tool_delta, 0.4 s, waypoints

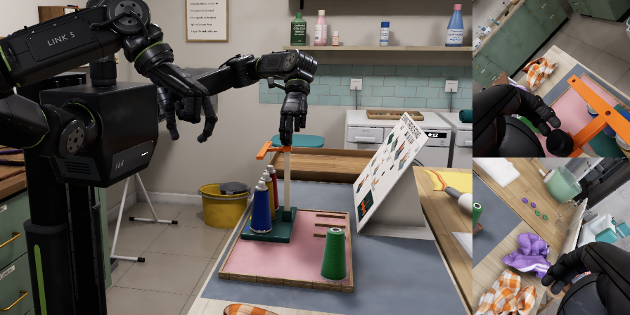R -77 154 754, -2 100 -7, 97 0 -25, 34, tips 13 16 104, 20 63 106, 5 63 105, -8 34 55, -18 33 50. L 132 249 1172, 1 100 1, 27 -1 96, 35, tips 13 -15 104, 20 -63 105, 5 -63 105, -8 -33 53, -18 -33 49. Base. Camera 500, 0 25 97, 100 0 0

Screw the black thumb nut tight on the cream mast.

R500500500500500500500t500500500i499500499m500500500r500500500l500500499 L499498502500501500499t500500500i500500500m500499500r500500501l500500500 B500500499
